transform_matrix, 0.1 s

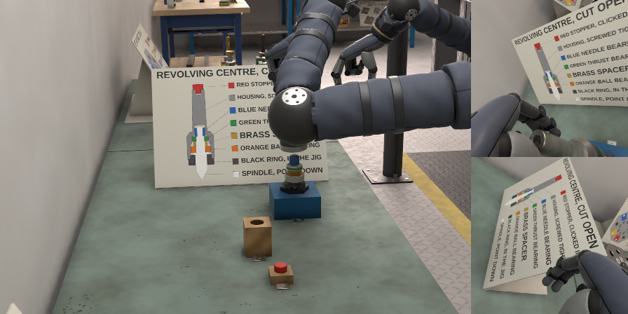R 481 -220 218, -1 0 -100, 99 11 0, 47, tips 15 16 124, 24 78 126, 6 78 125, -10 40 66, -21 39 59. L 517 64 267, 0 0 -100, -96 30 0, 20, tips 14 -28 124, 24 -63 126, 5 -63 125, -11 -42 56, -22 -42 51. Base. Camera -118 1423 609, 47 -83 -31, -87 -49 -3
right matrix: -0.114 0.993 -0.005 0.481 0.993 0.114 0.003 -0.220 0.004 -0.005 -1.000 0.218; gripper: 0.047; thumb: 0.015 0.016 0.124; index: 0.024 0.078 0.126; middle: 0.006 0.078 0.125; ring: -0.010 0.040 0.066; little: -0.021 0.039 0.059
left matrix: -0.296 -0.955 0.005 0.517 -0.955 0.296 0.001 0.064 -0.003 -0.004 -1.000 0.267; gripper: 0.020; thumb: 0.014 -0.028 0.124; index: 0.024 -0.063 0.126; middle: 0.005 -0.063 0.125; ring: -0.011 -0.042 0.056; little: -0.022 -0.042 0.051
base: 0.000 0.000 0.000

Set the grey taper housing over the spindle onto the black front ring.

right matrix: -0.114 0.993 -0.005 0.481 0.993 0.114 0.002 -0.219 0.003 -0.004 -1.000 0.218
left matrix: -0.304 -0.953 0.003 0.512 -0.953 0.304 -0.003 0.060 0.002 -0.004 -1.000 0.266; gripper: 0.005; thumb: 0.018 -0.057 0.113; index: 0.021 -0.045 0.119; middle: 0.005 -0.050 0.119; ring: -0.010 -0.042 0.056; little: -0.021 -0.041 0.052
